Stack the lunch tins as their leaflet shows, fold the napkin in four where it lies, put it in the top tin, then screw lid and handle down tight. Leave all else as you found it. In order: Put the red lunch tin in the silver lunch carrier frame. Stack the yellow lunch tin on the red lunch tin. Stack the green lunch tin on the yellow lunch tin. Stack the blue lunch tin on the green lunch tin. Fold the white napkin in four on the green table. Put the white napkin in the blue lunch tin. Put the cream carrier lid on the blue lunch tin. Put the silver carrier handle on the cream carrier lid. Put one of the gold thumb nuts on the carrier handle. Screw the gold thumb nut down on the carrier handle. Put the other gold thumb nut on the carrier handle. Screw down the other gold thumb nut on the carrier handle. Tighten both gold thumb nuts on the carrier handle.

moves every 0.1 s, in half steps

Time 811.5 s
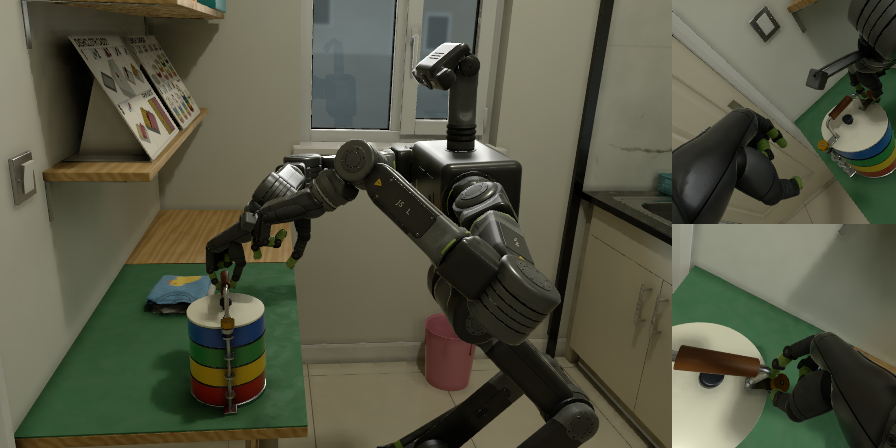C518 R447626527500600500402500521002t515533623i530555624m506545563r490543556l478542551e483583601 L477591477478598502597522491026t515482624i515425625m506456574r490460566l479461560e564585429

hold
Rt502522492i493482491
Rt495513495i501486494
R503496510t494512495
Rt491494504i496507504m500498511r500497510l501497509
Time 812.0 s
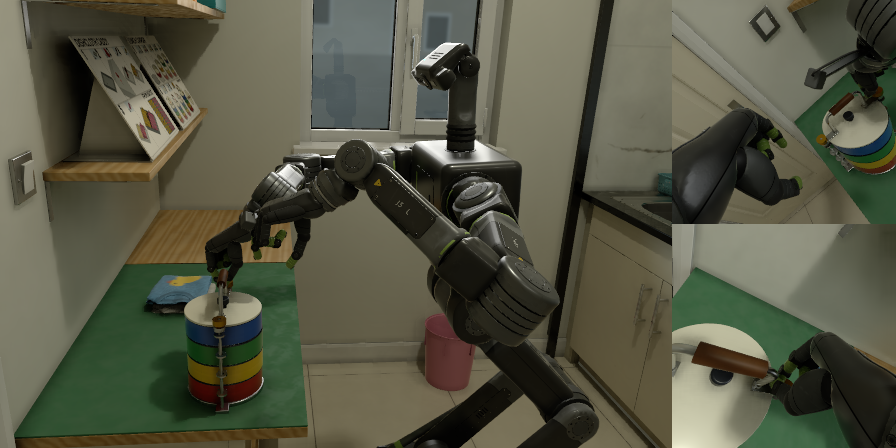C518 R446626527499600499402500521000t524545620i520550622m506545563r490543556l478542551e483583601 L477591477478598502597522491026t515482624i515425625m506456574r490460566l479461560e564585429

Rt491494504i496505503
Rt492497503i497503502l500498507
Rt496503501i499501502m500501503
R498498514t499500500i500500501
R500492514t499508497i500498498e500484500
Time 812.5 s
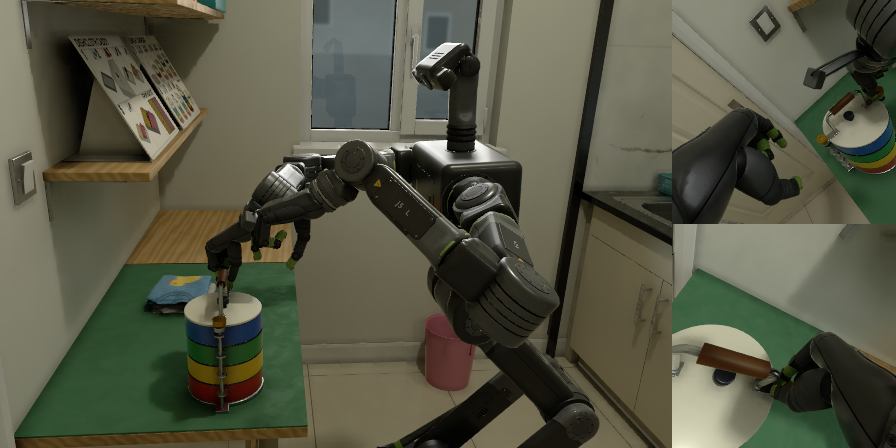C518 R446625526500600499402500521000t516537625i518550625m506544574r490540566l479539559e483583601 L477591477478598502597522491026t515482624i515425625m506456574r490460566l479461560e564585429

R500486514502500500500t501518493i502489494m500500497r500500497l500501498
R501478512502498500500t502527488i503480489l501500497e498470504
R499474512500496500500t502526488i503480489m500500497r500500497l501500497
R497472512500494500500t502523489i502480490m500500497r500500497l501500498e499468508
R499478508500494500500t503523489i503480489m500500497l500500498
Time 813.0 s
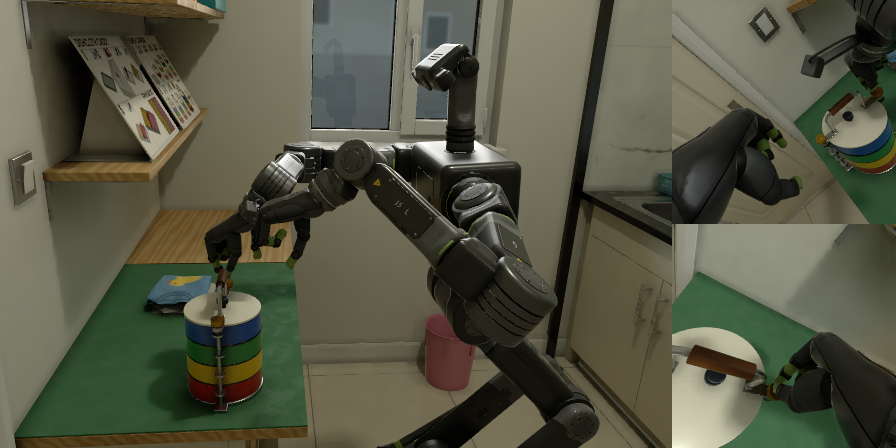C518 R446620528500600499402500517000t515542623i518551624m506544570r490540561l480539556e482577603 L477591477478598502597522491026t515482624i515425625m506456574r490460566l479461560e564586429

Rt503524489i503479489m500500497r500500497l500500498
R504506498500502500500m500500497r500501497l500500498
Ri504478489m500500497l500501498
Rm500500497r500501498l500501498 L502496502
Ri504478488m500500497r500501498l500501498
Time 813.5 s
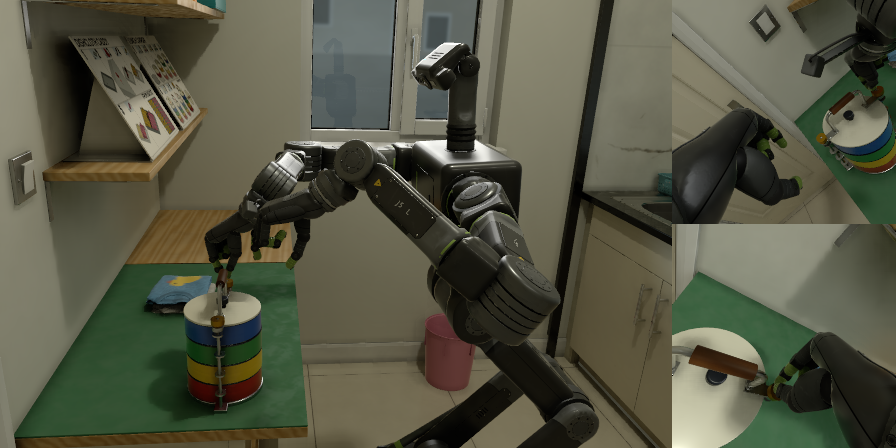C518 R446621528500600500402500518000t514542623i517550624m506544565r490541558l479540553e482575603 L477591477478598502597522491026t515482624i515425625m506456574r490460566l479461560e564585429

Rt504524489
R502494504500498500500t504521490i504481490 L500498504t500496500i500504500
R501490508500496500500t502506497i501497497m500500502r500499502l500500502 L496500503500496498500r500500499l500500499
R503484512500492500500t501485500i499517501m500500508r500499507l500499505 L487504505500492496500t500499500i500501500r500500499l500500499
R502476518498488500500t500477501i498524501m500500507r500499506l500499504 L477508507500488496500t500498500i500501500
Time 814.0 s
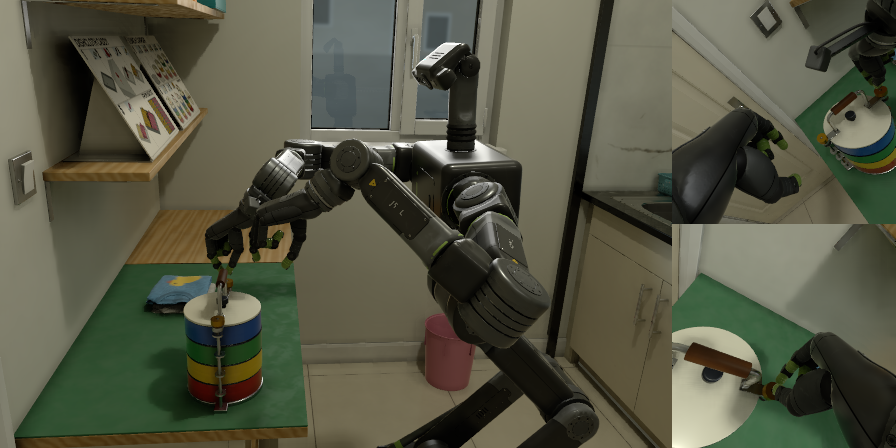C518 R446619529500600500401500514000t515536623i517558624m506544569r490541561l479540555e482575605 L475592477480598502598520495022t515479624i515428625m506456574r490460565l479461559e561586429

R503470525498482500500i498522502m500500504 L469510508499486494500t500494499i500506499m500500499r500500499l500500499
R505468529500480500500m500500502r500500504l500499504 L465512510499484492500t500499500i500501500m500500501r500500501l500500501
R506470531500478502500m500500502 L460514511499482492500m500500501r500500501l500500501
R510474531500478504500m500500503 L461518509501480492500
R512478532500478504500 L460522511501480492500
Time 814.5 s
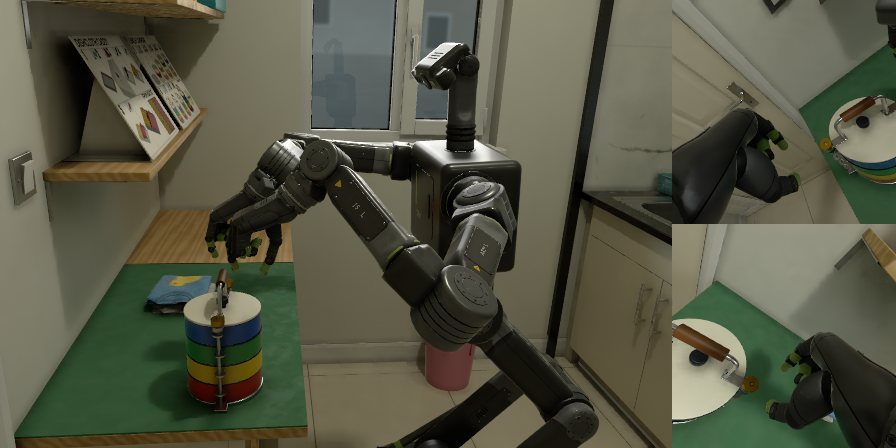C518 R447612537498600499400498495026t514518624i515575626m506544573r490541566l479539560e481572616 L465597479487599500599513510020t515478624i516429625m506456574r490460566l479461560e546591434

R514480532500478504500 L462524514501480492500
R514484534498478504500 L462526518499480492500
R514484536497478506500 L461528520499480492500
R514486534499478506500 L461530521501482492500
R514488534499480506500 L465532520503484494500
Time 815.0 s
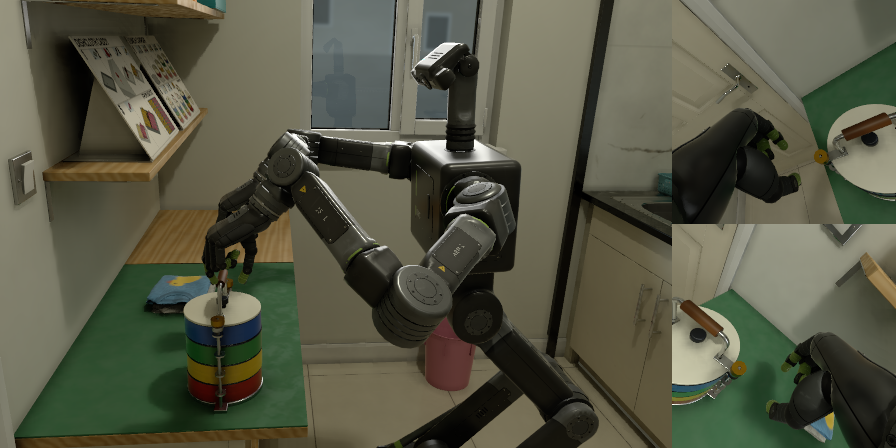C518 R450608545493600497403493476027t514518624i515575626m506544574r490541566l479539560e481572630 L455604483495600499596505527020t515478624i516429625m506456575r490460566l479461560e532595442

R514490532497480506500 L470534518501484494500
R514490532497478506500 L472540519501486494500
R512488532499478506500 L478540519500488496500
R510490531499482506500 L488542515
R509490527497486506500 L497534508500496500500
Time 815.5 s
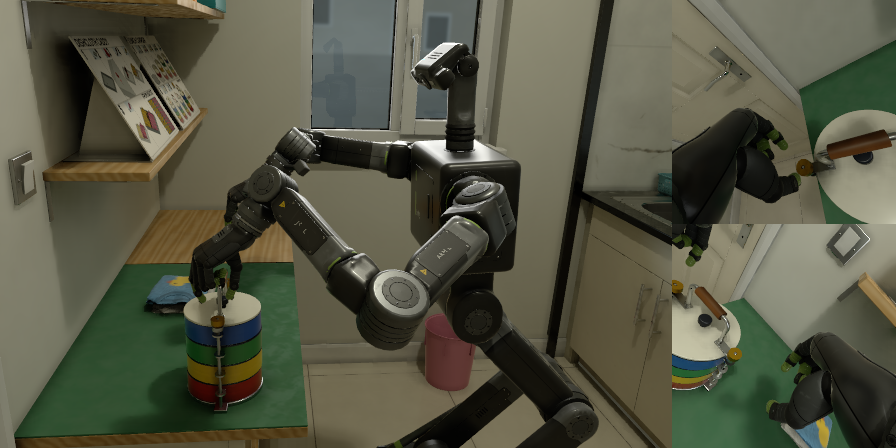C518 R452606552489599495409488460027t514518624i515575626m506544574r490541566l479539560e483573643 L449614487499600500593501536020t515478624i516429625m506456575r490460566l479461560e526600447

R508492519498490504500 L502524504
R507492511500492502500 L503512504
hold
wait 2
R502498502
hold
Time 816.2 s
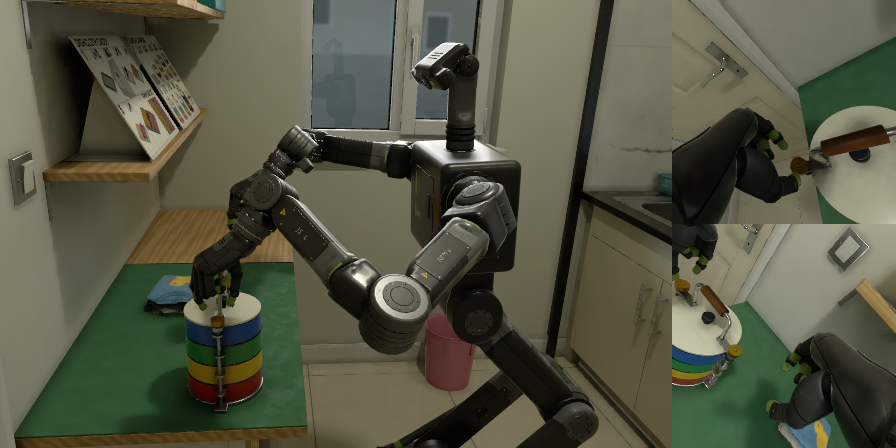C518 R453605554488599493412486455027t514518624i515575626m506544574r490541566l479539560e485574647 L449618487499600500593501537020t515478624i516429625m506456575r490460566l479461560e527601447

R502500504
hold
hold
hold
L502500500t500499500
L502504500t500494499i500504499m500500499r500500499l500500499
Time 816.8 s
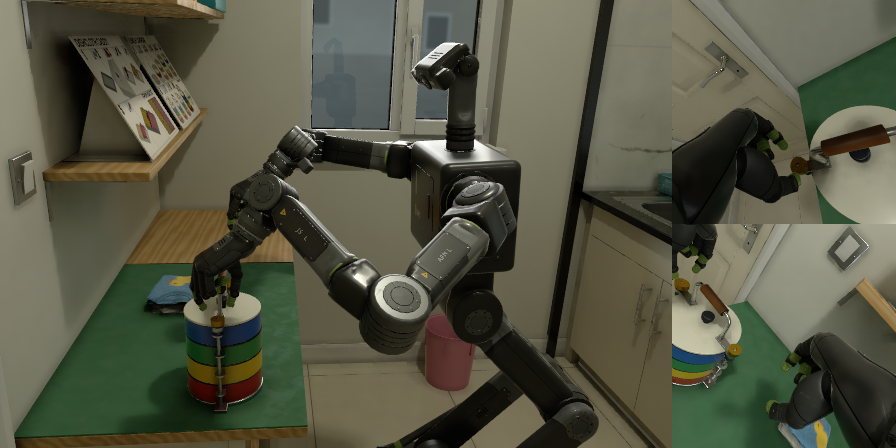C518 R453606554488599493412486455027t514518624i515575626m506544574r490541566l479539560e485574647 L449618487499600500593501537020t515477624i516429625m506456574r490460566l479461560e527601447

L502510500t500498500i500501500m501500500r500501500l500501500
L504516500t500498500i500502500r500500499l500500499
L504518498t500495499i500505499m500500498r500500498
L504520498t500499500i499500500m499500500r500499500l500499500
L504520500t500502500r500500501l500500501
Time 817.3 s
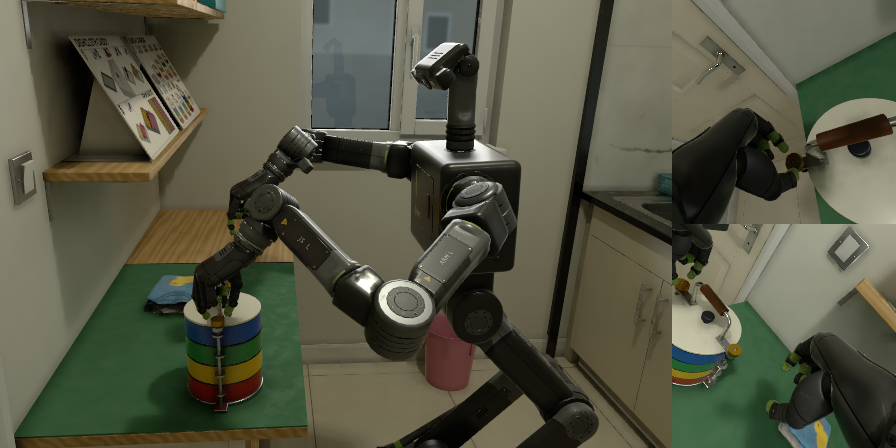C518 R453606554488599493412486455027t514518624i515575626m506544574r490541566l479539560e485574647 L450623487499600500593501537013t515472624i515432625m506456573r490460565l479461559e528603447

L504518502m500500501
L502510502
L500506502
hold
L502500502
